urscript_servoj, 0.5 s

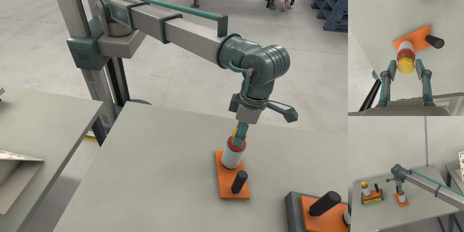R joints 45 100 233 239 0 -100 145, 700 -649 170, 0 0 -100, -17 -99 0, 47. Torso joints 599. Camera 603 -1052 644, -16 66 -73, 97 22 0
servoj([0.7847, 1.7415, 0.233, 0.239, 0.0016, -1.7438, 2.5275])
rq_move(130)
set_torso([0.599])

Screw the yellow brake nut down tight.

servoj([0.7839, 1.7415, 0.234, 0.239, -0.0018, -1.7433, 1.2761])
